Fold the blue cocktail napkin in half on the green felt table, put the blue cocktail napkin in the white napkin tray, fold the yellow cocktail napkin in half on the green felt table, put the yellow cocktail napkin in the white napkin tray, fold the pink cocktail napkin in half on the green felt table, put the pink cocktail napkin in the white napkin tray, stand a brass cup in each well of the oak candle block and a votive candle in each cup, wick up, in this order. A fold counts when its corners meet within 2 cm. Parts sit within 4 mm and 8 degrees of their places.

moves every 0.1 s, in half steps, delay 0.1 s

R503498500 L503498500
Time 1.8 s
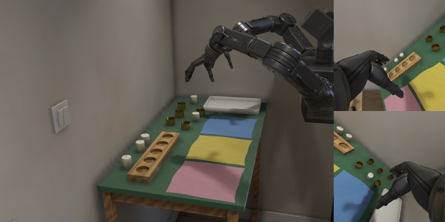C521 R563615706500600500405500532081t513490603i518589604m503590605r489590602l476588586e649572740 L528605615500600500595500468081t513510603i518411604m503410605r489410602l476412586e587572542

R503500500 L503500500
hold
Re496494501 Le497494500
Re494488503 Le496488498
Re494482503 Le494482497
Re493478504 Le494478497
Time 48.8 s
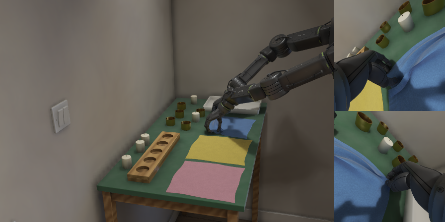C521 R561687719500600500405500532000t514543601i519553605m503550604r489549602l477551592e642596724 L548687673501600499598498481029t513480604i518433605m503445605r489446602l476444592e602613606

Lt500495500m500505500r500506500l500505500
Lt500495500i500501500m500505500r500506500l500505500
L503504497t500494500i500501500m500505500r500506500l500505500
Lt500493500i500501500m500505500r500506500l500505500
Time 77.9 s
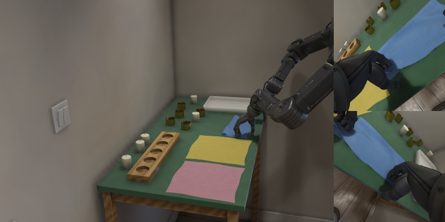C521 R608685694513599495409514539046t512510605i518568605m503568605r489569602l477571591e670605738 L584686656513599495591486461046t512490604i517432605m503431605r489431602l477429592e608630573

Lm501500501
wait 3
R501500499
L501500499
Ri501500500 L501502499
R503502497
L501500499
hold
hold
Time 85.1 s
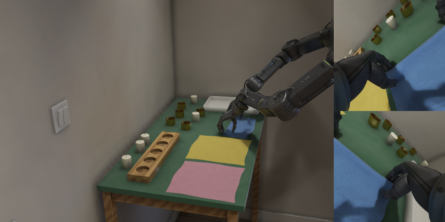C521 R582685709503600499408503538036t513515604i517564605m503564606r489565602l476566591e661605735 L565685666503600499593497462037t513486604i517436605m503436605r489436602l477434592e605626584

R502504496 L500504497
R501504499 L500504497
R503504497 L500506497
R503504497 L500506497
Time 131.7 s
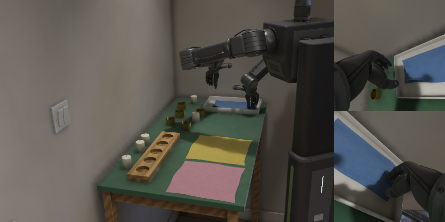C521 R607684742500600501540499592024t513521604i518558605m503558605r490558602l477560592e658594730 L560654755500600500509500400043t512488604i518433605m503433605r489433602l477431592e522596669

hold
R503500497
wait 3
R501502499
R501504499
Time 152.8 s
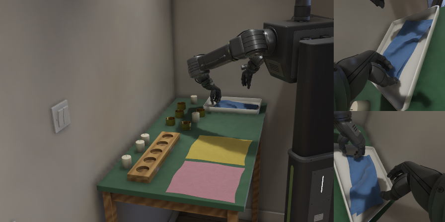C521 R603654747500600500477500597043t513511604i517567605m504567605r490567602l477569592e671569736 L561680754498600498421497439025t512479605i518442605m503442605r489441602l477440592e531606675

L503522497501504501500
L503510497501502501500
hold
hold
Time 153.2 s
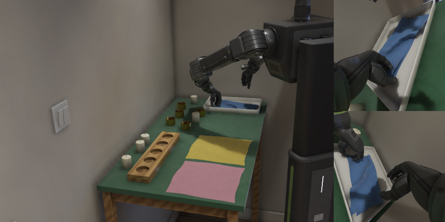C521 R603654747500600500477500597043t513511604i517567605m504567605r490567602l477569592e671569736 L561684754497600498419497441025t512479605i518442605m503442605r489441602l477440592e534610676

hold
L503500497
L506502497
L506504497501500499500
L504504496
L504502496
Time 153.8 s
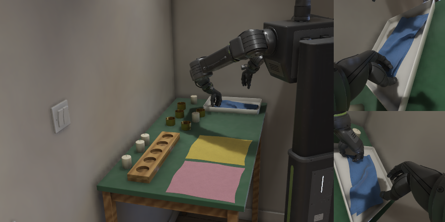C521 R603654747500600500477500597043t513511604i517567605m504567605r490567602l477569592e671569736 L561685754498600498419497441025t512479605i518442605m503442605r489441602l477440592e535610676

hold
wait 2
L503498500t500495500i500505500m500504500r500505500l500505500
L506498500
L507498502501500499500t500495500i500506500m500504500r500505500l500505500
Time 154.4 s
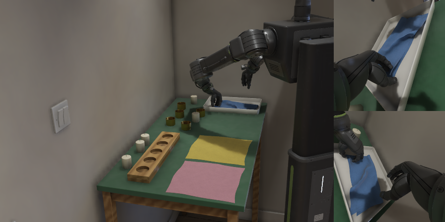C521 R603654747500600500477500597043t513511604i517567605m504567605r490567602l477569592e671569736 L562685754498600499419498441020t512477605i518445606m503444605r489444602l476442592e535610676

L507498502t500495500i500506500m500504500r500505500l500506500
L507498502t500496500i500506500m500504500r500505500l500506500
Lt500495500i500506500m500504500r500505500l501506500
L506498500t500495500i500506500m500504500r500505500l501506500
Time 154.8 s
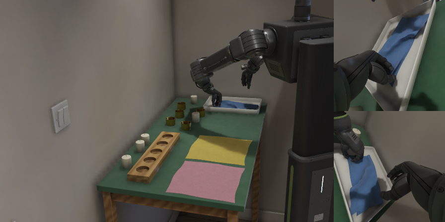C521 R603654747500600500477500597043t513511604i517567605m504567605r490567602l477569592e671569736 L562685755499600499419498441010t513472605i518451606m503448605r489449602l476448592e535611676

L506498500t500495500i500506499m500504500r500505500l500506500
L506498500t500495500i500507499m500504501r500505500l500506500
Lt500495500i500506498m500505500r500505500l500506500
Lt500494500m500505500r500505500
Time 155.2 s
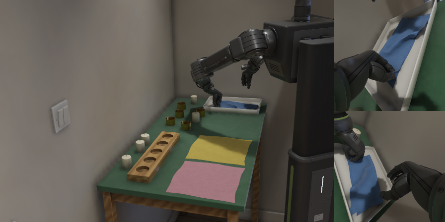C521 R603654747500600500477500597043t513511604i517567605m504567605r490567602l477569592e671569736 L563685755499600499419499441000t513468605i518457606m503453605r489455602l476456592e536611676

Lt500492499m500506499r500505500
Lt500496499m500507499
R501498499 Lt501495498i499500500m500506499
Lt502479493i498507497m501505497
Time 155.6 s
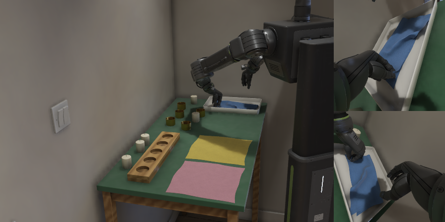C521 R603654747500600500477500597043t513511604i517567605m504567605r490567602l477569592e671569736 L563685755499600499419499441000t512468606i519457606m503456607r489461602l477460592e536611676

Lt504466486i498513494m501507495
Lt506459479i498518491m501509494
hold
Li501519491
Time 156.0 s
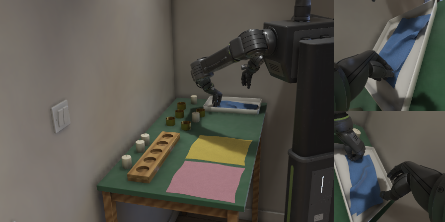C521 R603654747500600500477500597043t513511604i517567605m504567605r490567602l477569592e671569736 L563685755499600499419499441000t511463605i515457605m503456606r489462602l477460592e536611676

hold
L500498497
hold
hold
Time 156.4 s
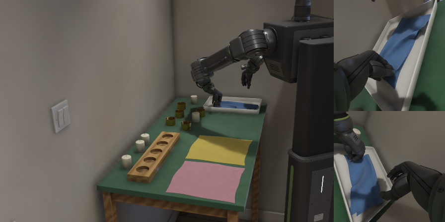C521 R603654747500600500477500597043t513511604i517567605m504567605r490567602l477569592e671569736 L563685755499600499419498441000t512461605i518457606m503456606r489462602l477460592e536611676

L501494499501500499500
L501490499
L499482499503500497500
L496476498504500496500e490490498
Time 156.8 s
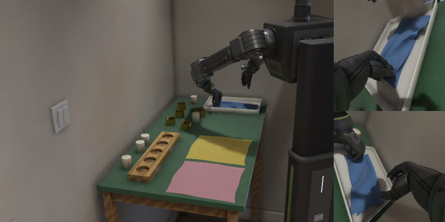C521 R603654747500600500477500597043t513511604i517567605m504567605r490567602l477569592e671569736 L563684755499600500419499441000t512461605i518457606m503456606r489462602l477460592e536611676

L493474498506500492500e487490495
L492476500507500490500e490496493
L489482500508500488500
L486490499509500486500
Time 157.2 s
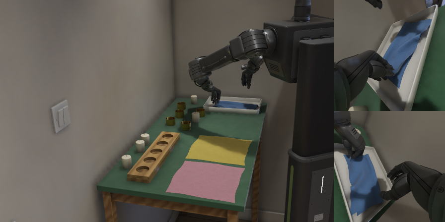C521 R603654747500600500477500597043t513511604i517567605m504567605r490567602l477569592e671569736 L562681756503600503419504441000t512461605i518457606m503456606r489462602l477460592e533609675

L485496498511500485500
L482500498512500486500
L485506498512500486500
L486510497510500488500
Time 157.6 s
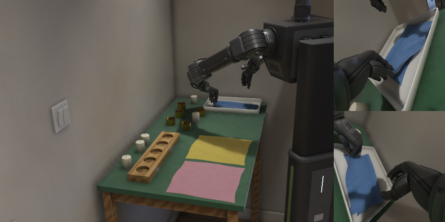C521 R603654747500600500477500597043t513511604i517567605m504567605r490567602l477569592e671569736 L559680756512599509420514442000t512461605i518457606m503456606r489462602l477460592e533611672

L492514497508500488500
L496516496507500490500
L499516496506500492500
L500512497
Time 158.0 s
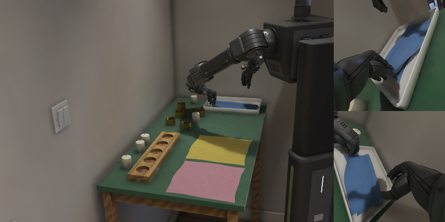C521 R603654747500600500477500597043t513511604i517567605m504567605r490567602l477569592e671569736 L557683756518597513421522443000t512461605i518457606m503456606r489462602l477460592e535615672

hold
L503502497
hold
hold
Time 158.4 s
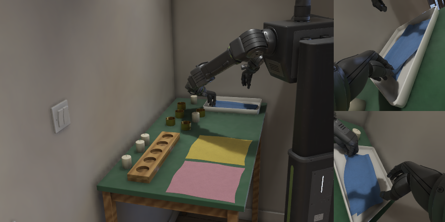C521 R603654747500600500477500597043t513511604i517567605m504567605r490567602l477569592e671569736 L557684756520597514422524443000t512461605i518457606m503456606r489462602l477460592e536616672

hold
Lt505470484i498516493m501509495r500499500l500499500
Lt502486493i499506497m501501497r500493500l498494501
Lt501507500i500494500m501492499r500488500l498485501
Lt500516501i500490500m501491500r500488501l500486500
Lt500516499i500489499m500493499r501493500
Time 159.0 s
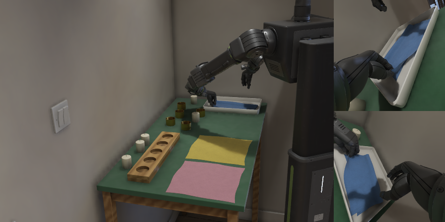C521 R603654747500600500477500597043t513511604i517567605m504567605r490567602l477569592e671569736 L557684756520597514422524443000t512463604i518453606m503450605r489453602l475450593e536616672

Lt500512499i500492499r500494500l502495499
Lt500504500i500497500m500499500l501498499
Lt500500501r500497500
Lt500499500i500501500
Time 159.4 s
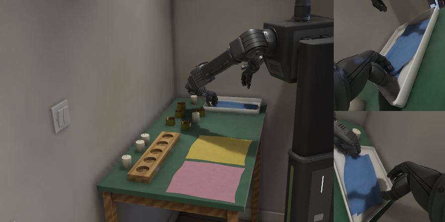C521 R603654747500600500477500597043t513511604i517567605m504567605r490567602l477569592e671569736 L557684756520597514422524443020t512477605i518444606m503445605r489446602l477443592e536616672

hold
Li500501500
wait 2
L503498497500500503500
L501498499497500506500
L500498497493500510500
L500498497489500515500
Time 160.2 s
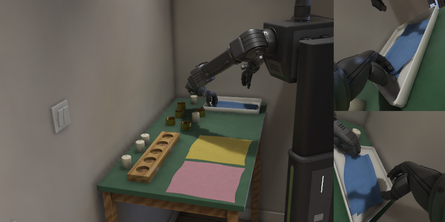C521 R603654747500600500477500597043t513511604i517567605m504567605r490567602l477569592e671569736 L557684756519597514421523443018t512476604i518446605m503446606r490445602l477443592e536616672

L499498496488500519500
L497496494485500522500
L496496493485500522500
L496498493485500522500
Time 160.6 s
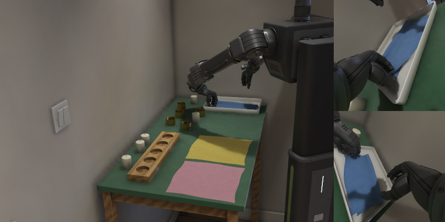C521 R603654747500600500477500597043t513511604i517567605m504567605r490567602l477569592e671569736 L556684755509599507420512442018t512476604i518446605m503446606r490445602l477443592e535613673

L496498493485500522500
L493498493485500519500
L492498491487500518500
L492496491489500515500
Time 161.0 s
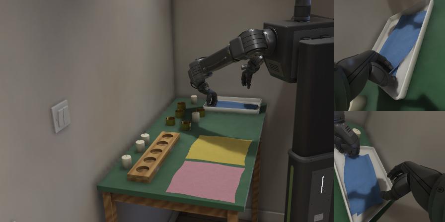C521 R603654747500600500477500597043t513511604i517567605m504567605r490567602l477569592e671569736 L555685754497600499419497441018t512476604i518446605m503446606r490445602l477443592e534610675

L495498491492500512500
L495496491494500508500e501486510
hold
hold
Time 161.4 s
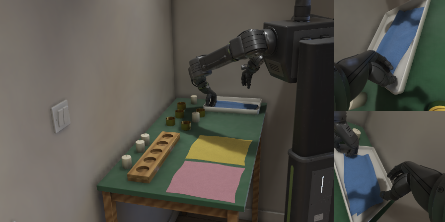C521 R603654747500600500477500597043t513511604i517567605m504567605r490567602l477569592e671569736 L553684753490599493420488442018t512476604i518446605m503446606r490445602l477443592e534608677

hold
hold
L500486497t500502501i500498500m500498500r500498500l500498500
L500470497501498499500t500507501i500492500m500492500r500492500l500492500
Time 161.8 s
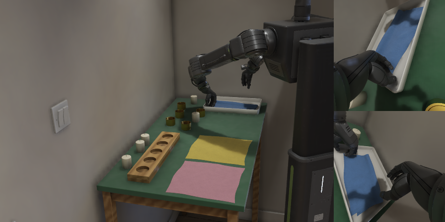C521 R603654747500600500477500597043t513511604i517567605m504567605r490567602l477569592e671569736 L553684753489599492420487442018t512476604i518446605m503446606r490445602l477443592e534607677

L500448497503494497500t500512500i500487500m500487500r500491500l500488500
L502432496503492497500m500490500r500490500
L502422496504484496500
L503420497506478495500
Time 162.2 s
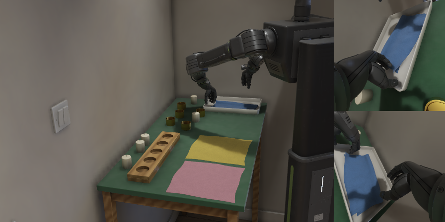C521 R603654747500600500477500597043t513511604i517567605m504567605r490567602l477569592e671569736 L553676753490599494422488439041t512487604i518433606m503434606r490435602l477432592e530604675

L506424497506472495500
L507432496506468495500e467458476
L509442498506464495500
L509450498504464496500
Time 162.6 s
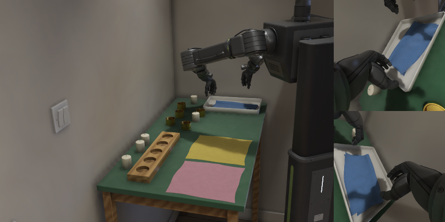C521 R603654747500600500477500597043t513511604i517567605m504567605r490567602l477569592e671569736 L553664752494600496432493427043t512488604i518433606m503433606r490433602l477431592e523597670

L509458498504462496500
L509464498504462496500
L510470499504462496500
L510478499503464497500
